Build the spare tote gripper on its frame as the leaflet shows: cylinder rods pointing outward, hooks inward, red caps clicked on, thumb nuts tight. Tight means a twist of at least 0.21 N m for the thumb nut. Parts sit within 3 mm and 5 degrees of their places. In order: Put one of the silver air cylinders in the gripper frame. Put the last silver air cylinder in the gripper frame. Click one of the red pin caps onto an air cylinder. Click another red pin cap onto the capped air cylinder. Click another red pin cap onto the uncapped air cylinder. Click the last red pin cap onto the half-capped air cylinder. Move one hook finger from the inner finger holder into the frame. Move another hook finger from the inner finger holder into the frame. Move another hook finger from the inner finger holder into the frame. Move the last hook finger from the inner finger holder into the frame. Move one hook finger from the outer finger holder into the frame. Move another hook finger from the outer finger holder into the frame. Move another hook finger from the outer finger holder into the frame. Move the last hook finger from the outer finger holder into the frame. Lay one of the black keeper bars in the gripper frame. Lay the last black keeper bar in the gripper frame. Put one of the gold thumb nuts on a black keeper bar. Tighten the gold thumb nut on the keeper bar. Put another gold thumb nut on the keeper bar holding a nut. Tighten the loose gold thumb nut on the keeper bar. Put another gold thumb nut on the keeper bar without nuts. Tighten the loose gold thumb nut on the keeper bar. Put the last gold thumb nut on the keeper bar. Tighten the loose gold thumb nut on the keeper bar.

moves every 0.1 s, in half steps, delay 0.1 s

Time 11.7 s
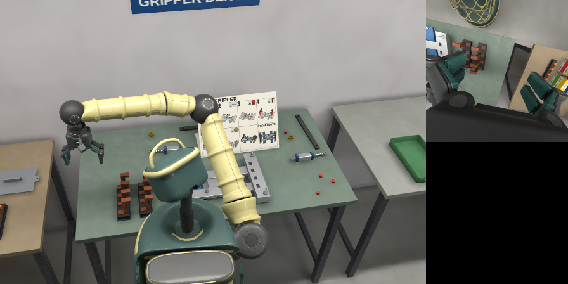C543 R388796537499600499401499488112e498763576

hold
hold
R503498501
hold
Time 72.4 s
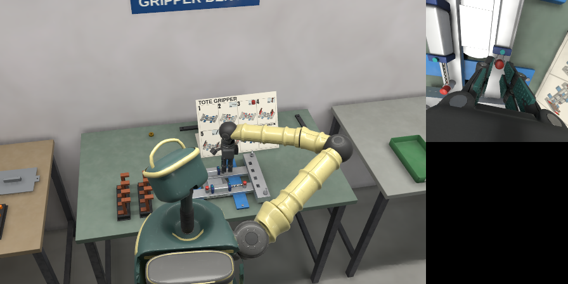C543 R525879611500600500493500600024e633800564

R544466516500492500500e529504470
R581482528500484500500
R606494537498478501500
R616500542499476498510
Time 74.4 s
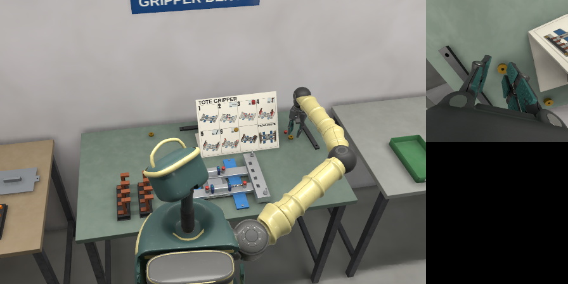C543 R616880681499600499410500543034e637813564

R465514571504486499500
R475512541504492499500
R486506520
R492502507
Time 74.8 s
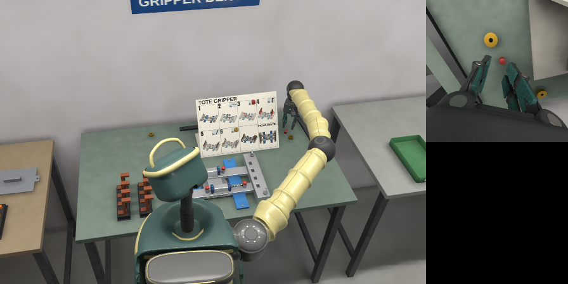C543 R611883697499600499406500533034e621816579

hold
hold
hold
R494524500
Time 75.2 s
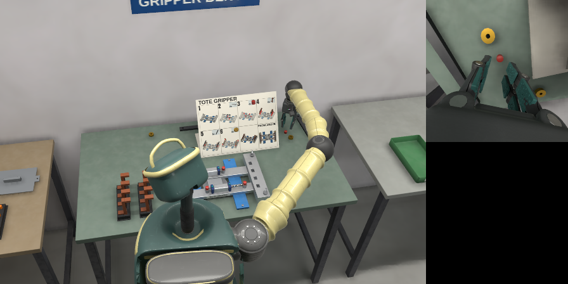C543 R610883698500600500406500533034e621816580

R491546499
R494544500
R497528499
R499512498
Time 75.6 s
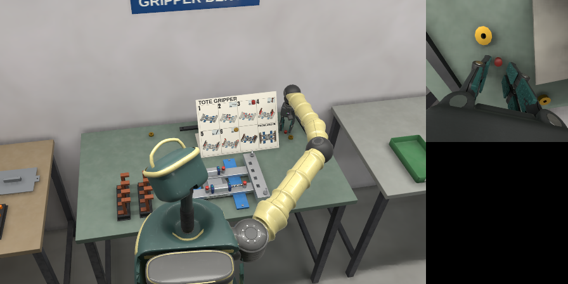C543 R609891699500600500406500533034e620819580

hold
hold
R497498499500500500474
hold
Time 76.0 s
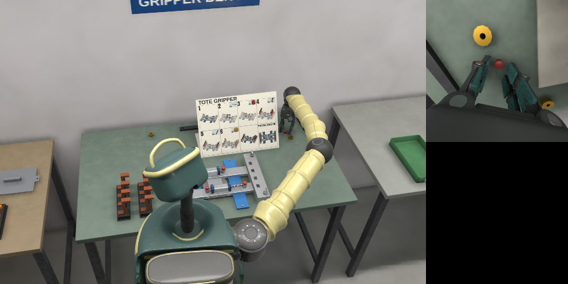C543 R609893698500600500406500533034e621820580

hold
hold
hold
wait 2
R500474500
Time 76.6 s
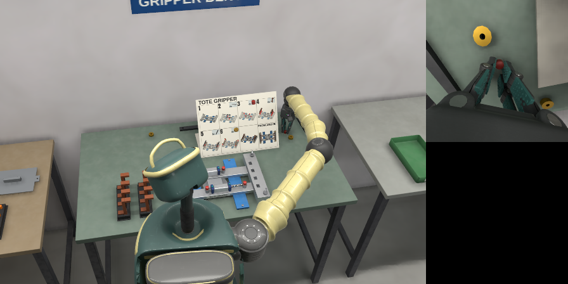C543 R609893698500600500406500533015e621820580

R500450500
R497442499
R497454497
R497474499
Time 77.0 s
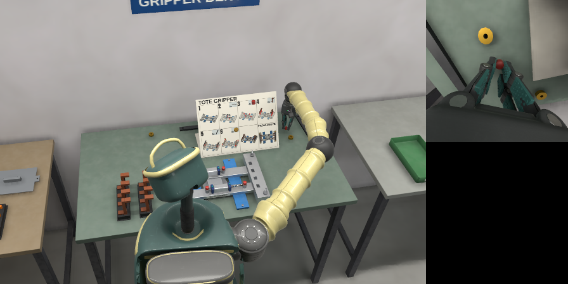C543 R609884698500600500406500533015e621817580

R500490500
hold
hold
R505478473500504500500
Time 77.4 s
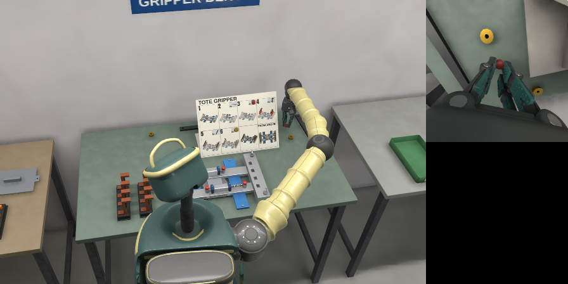C543 R609881698500600500406500533015e620815579

R512456440500508500500
R510450407500512500500
R498458386500516500500
R478470378498518501500
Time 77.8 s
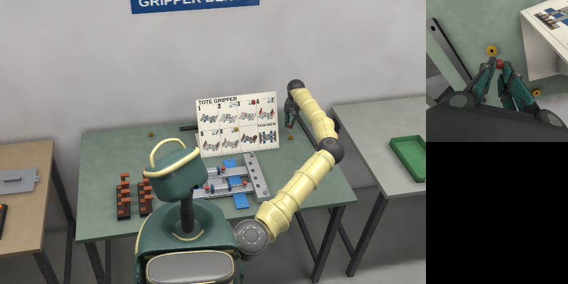C543 R611874687500600501408500538015e631811569

R459476379497520503500
R439482388496520501500e550504434
R423488396496522501500e537508450
R412494407496522501500
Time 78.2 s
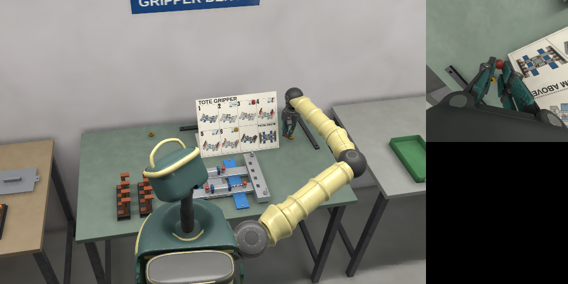C543 R602869661501600502414500551015e647809550

R405496412499524503500
R397498419499524503500
R389498426498524501500
R385498432498526501500
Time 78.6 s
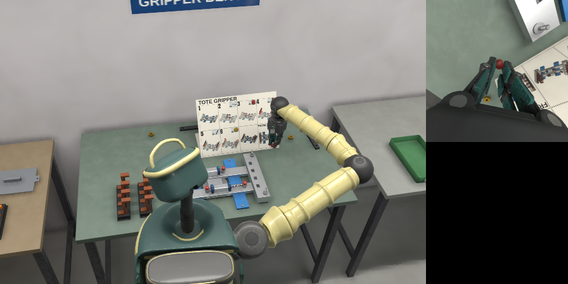C543 R582868642500600501424499566015e651809544

R382498435499526503500
R383498439499524503500e472482534
R380498442499526503500e464478541
R378498447499526503500e455472546
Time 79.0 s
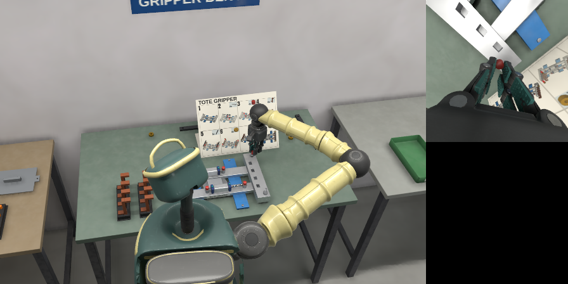C543 R557868628501600501438500579015e646805549

R377498450499524503500e447468552
R375498451499524503500e438466557
R376498452498522501500e431462560
R375500457501522502500e422460559
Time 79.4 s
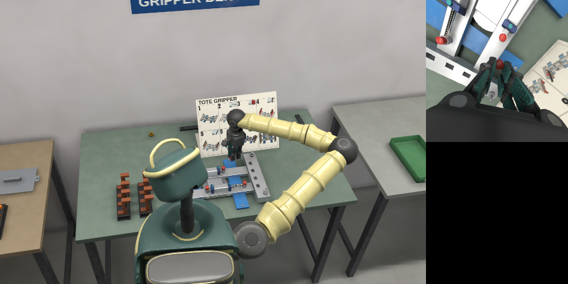C543 R531867617500600500454500589015e635797561

R376502459501522502500e415464559
R376504461499520503500e409470560
R377508463499518503500e403474560
R385516466501516502500
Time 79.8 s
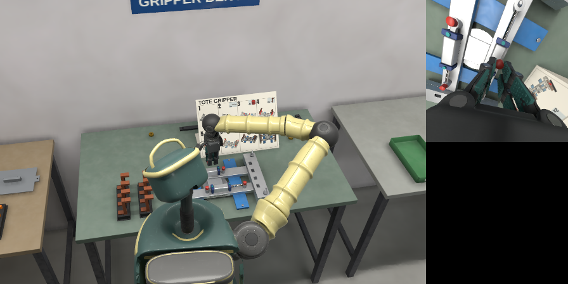C543 R504868609501600500469500595015e616789574

R399522469501512502500
R430528479501508502500
R464526490499506503500
R486516497
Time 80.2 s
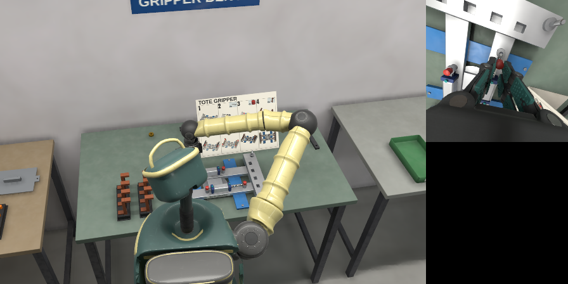C543 R483872603501600501478500598015e597785584

hold
R497500499
R499500498
hold
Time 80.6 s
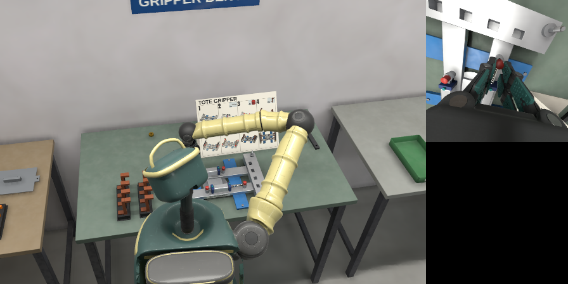C543 R481874602500600500480500598015e596786585

hold
hold
R500506500
R501512502
R500516500
